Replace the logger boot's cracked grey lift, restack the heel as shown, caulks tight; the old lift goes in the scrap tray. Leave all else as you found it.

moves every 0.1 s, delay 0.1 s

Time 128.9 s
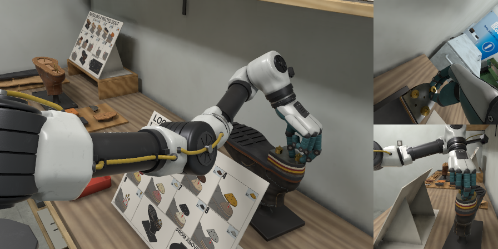C526 R575606423500600500583500444013t515533625i524560626m506560626r490540566l478539559e504577377

R499498498500490500500t502515495i499494498m500495498
R499498498501479500500r500500497l501501497
R499498498501468499500t501515495i499493498m499495498r500500497
R500498498501456499500l500500498
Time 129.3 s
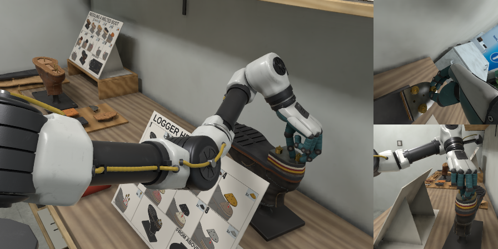C526 R575606423499600500592501462010t515534625i524560625m507559625r490540562l479540556e505582373

R500498498500448500500r500500497l500500498
R500498498500445500500
R500499499500445500500i498494498r500501497l500501498
R499499499500445500500
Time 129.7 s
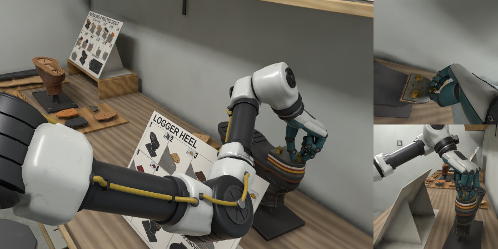C526 R576606423500600500595500531009t516534625i524559625m506558624r490540559l479540554e517590351

R499499499500445500500r500501498l500501498
R498499499501451501500
R498498500501455501500t499514496i499492498r500501498l500501498
R498499500501458501500
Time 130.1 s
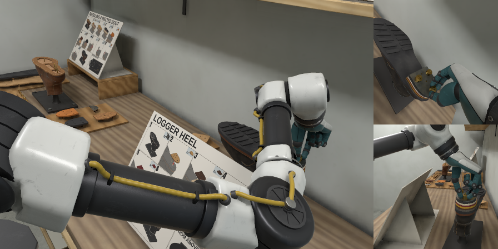C526 R576606422500600499550500586009t516535624i524561626m505559625r490541557l478541552e530577331

R499499500501459500500
R499499500500461500500
R498499500500463500500
R498499500500466500500
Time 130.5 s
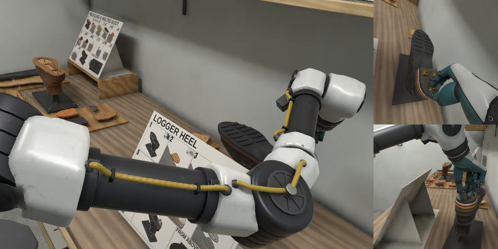C526 R576606422500600500496500600009t515535625i525560626m505559625r490542556l478542551e531573335

R497499500500474500500
hold
R497499499500496499500
R497499499
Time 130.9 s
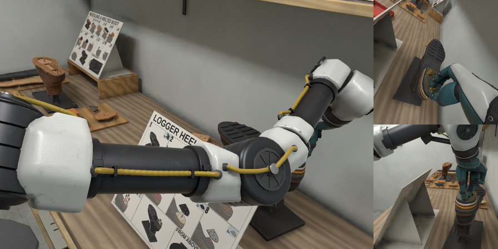C526 R576606423499600500467500595009t514535625i524559626m505559625r490542556l478542551e527571350

hold
R497499499500503500500t500510497i498495498m501497499r500501500
R498499499500513500500t500504499i499498499m500499499
R499498499500525500500t500499500i500501500m500501500r500499500
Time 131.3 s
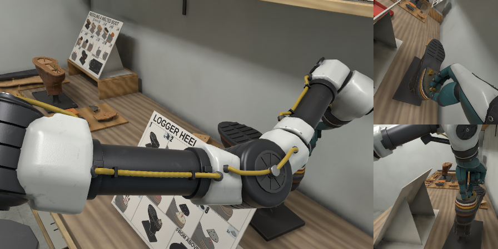C526 R576606423500600500470500595010t514534625i524559626m506559625r490542556l478542551e527571349

R499498499500533499500t501497500i501504500m499503500r500499500
R498498499500538500500t501496500i500506500m500505500
R498499500500539500500t502495499i500506499m500506500r500499504l500498504
R498498500501539500500t501497500i499503500m501503501l500499503
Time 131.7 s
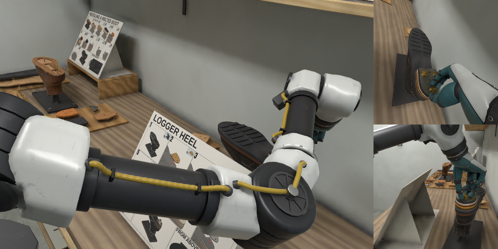C526 R576606423500600499516501599018t514531625i524564625m505563625r490542556l478542551e531573334

R498498500501541500500r500499507l501498506
R498498500500543500500
R498499500500549500500i500499500m500499500r500499503l500500503
R498499500500554500500r500500502l500500502
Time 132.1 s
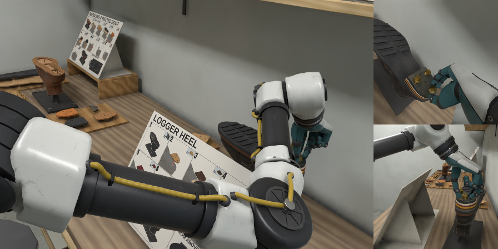C526 R576606423499600500568500573022t515528625i524565625m506565626r491540563l479539557e530578331

R498499500499556500500r500500502l500500502
R497499500499556500500
R496499501499555500500r499500502
R497499500499553500500
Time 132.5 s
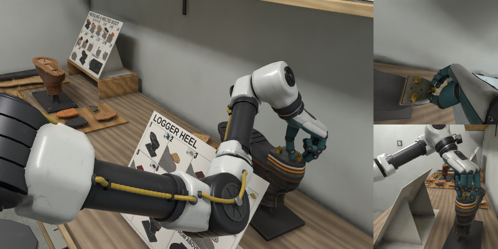C526 R576606423500600502600500503021t515528625i524565625m506565626r491540565l479540559e515590353

R497498500498546500500
R497498499498539500500
R497498498499525500500
R497498498500511500500
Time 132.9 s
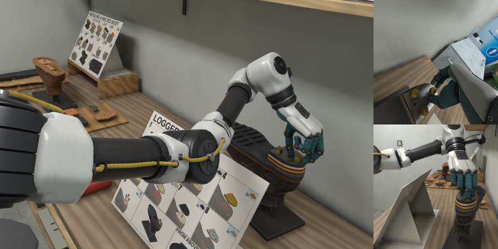C526 R576606423500600500583500445021t515528625i524565625m506565626r490540566l478540559e505580375

hold
hold
hold
R498498499500499500500t500507500i500495500m500494500
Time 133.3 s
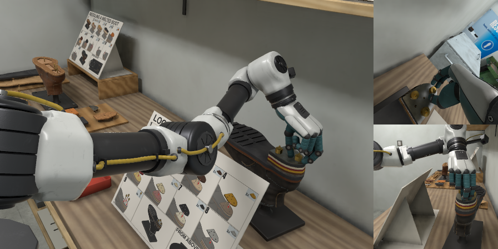C526 R576606423500600501581500441021t515528625i524565625m506565626r490540566l478540559e504577377

R498498499500498500500
R498498498500498500500t500507500i500495500m500494500
R499498498500497500500t500504499i500499500m500498499
R499498499500495500500t501508497i499496499m500496498r500500498
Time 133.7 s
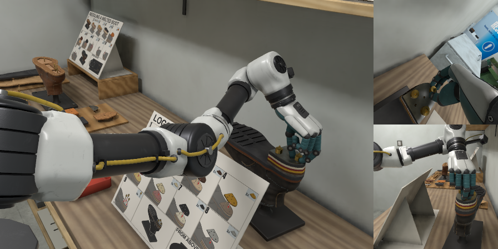C526 R575606423500600500582500443011t515534625i524560626m506559626r490540566l478540559e504578377

R499498499500492500500t501514495i499493498m500494497r500500497l500500497
R499497499500482500500t501514496i499493498m500494498l501500497
R499497499500470500500m500494498r500500497
R499498498501458500500t501514496r500500497l501501498
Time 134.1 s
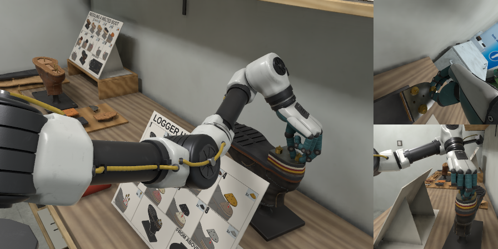C526 R576606423500600500592500460008t515536624i524559625m506558625r490540564l479540557e505582373

R500498498501450500500l501500498
R500498499500445500500t501513496i499494498m500495498r500500497l500500498
R500498499500445500500t501512496i499495498m500496498l500500498
R499498499500444500500t501510497i499496499r500501497l500500498
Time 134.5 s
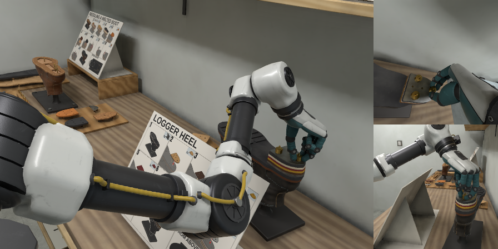C526 R576606423500600499596500528009t515534625i524559626m506558625r490540560l479540554e516590353

R498498499501445500500t500510497i499497499m500497499l500501498
R498498500501449501500t500511497i499495499
R497498500501454501500t500512496i498494498m500495498r500501498l500501499
R497498501501458501500i498493498l500501499
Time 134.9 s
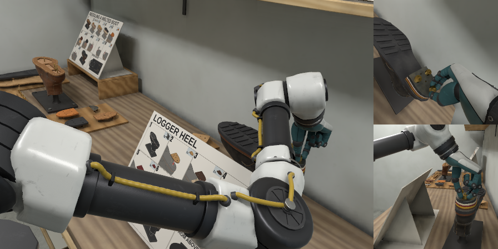C526 R576606422500600499553501585010t516535625i525561626m506559626r490541558l478541552e530578331

R498498500501459501500r500501499
R498499500500460501500r500502499
R498498500500463500500t500513496i499493498m499493497
R497498500501466500500
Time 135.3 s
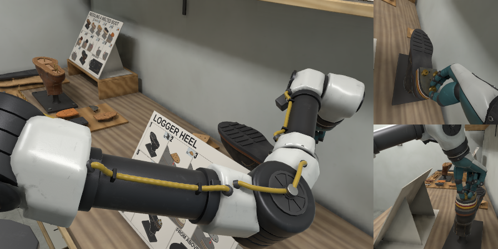C526 R576606423500600499499501600010t515535625i524560626m507559626r490542556l478542551e531573335

R497498499501472500500t500514496i499493498
R496498499500484500500
hold
hold
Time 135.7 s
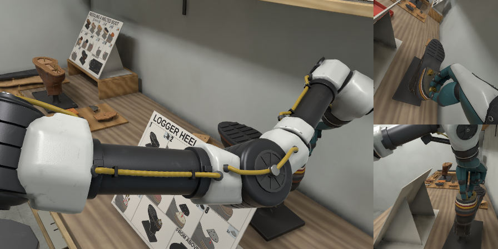C526 R576606423500600500467500595009t514534625i524559626m506558625r490543556l478542551e527571349

R498498498500512500500t502511497i499496499m500496498
R498498498500525500500t501505499i499498499m500498499
R498498498500533500500t500499500i500501500m500501500
R498499499500537500500t500497500i500503500m500502500
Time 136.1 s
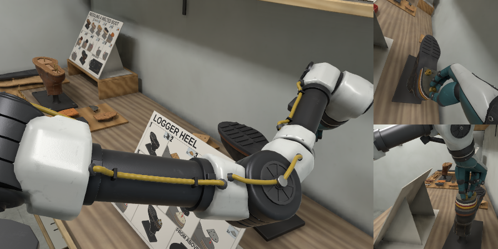C526 R576606423500600500488500599010t514533625i524559626m506559626r490543556l478542551e529573343

R498499499500538500500t501495500i500505500m500504500
R498498499500540500500t501494500i500506500m500506500r500499502l501498502
R498498500501541500500t501497500i500503500r500498506l500499503
R499498500501544500500m501503500r500499505l501498506
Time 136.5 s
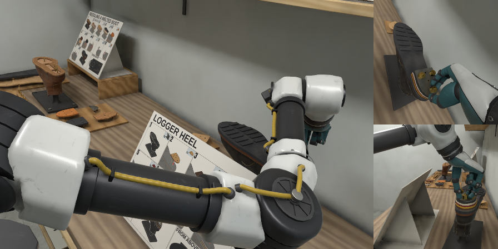C526 R576606423500600500541501591021t514528625i524565626m506564626r490542557l478541552e531574330

R499499500500548500500t501501500m501500500r500499503
R499499500500553500500r500500502l500500503
R499499500499556500500r500500502l500500502
R498499500499557500500r500500502l500500502
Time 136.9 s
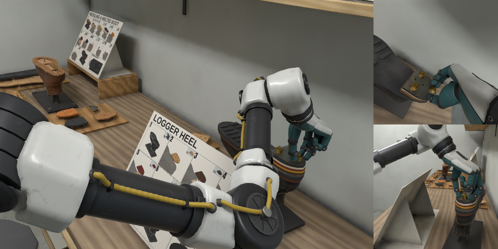C526 R576606422499600501590500543022t515528625i524565626m506565626r490541562l478540557e524586339

R497498500499555500500r500500502
R496498500498553500500r500500502
R497498499498547500500
R497499499499540500500r500499501
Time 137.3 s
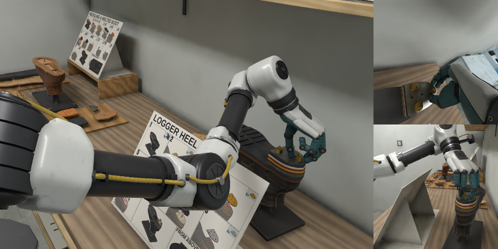C526 R576606423499600501595501469021t515528625i524565626m507565626r490541565l478539559e509587365

R497498498499527500500r500499501
R497498498499512500500
R498498498
hold
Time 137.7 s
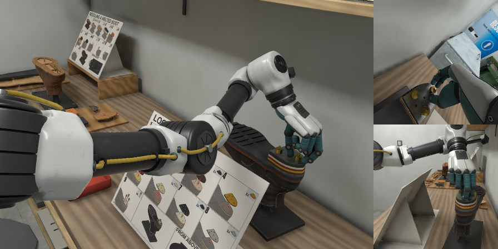C526 R576606423500600500581500441021t515528625i524565626m507565626r490540566l479539559e504577377

hold
R498498500500499500500t500507500i499494500m500494500
R498498500500498500500
R498498499500497500500t500507499i500493499m500494499
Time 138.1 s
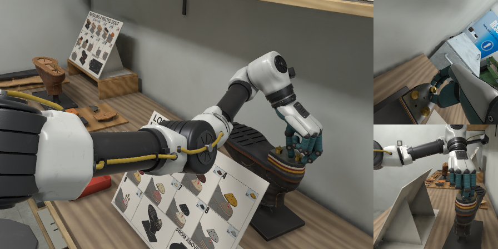C526 R576606423500600500581500442016t515531625i524562626m507562626r490540566l479539559e503577378

R499498498500497500500t500505498i500497499m500498499
R499498498500496500500t501510497i499495499m500496498r500501498l500500499
R498497499500492499500t501514495i499494498m499495497r500500497l501500497
R498497499500482499500i499494498r500500497
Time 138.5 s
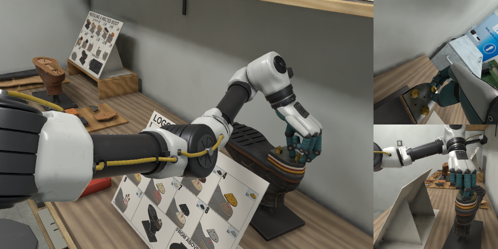C526 R576606423500600500584500446010t515534625i524559626m507559625r490540565l478540559e504578377

R499497498501470500500t501514495i499493497m500494497r500500497
R500497498501458500500t501514496m500494498r500500497l500500498
R500497498500450500500r500500497l500500498
R500497499500446500500r500500497l500500498
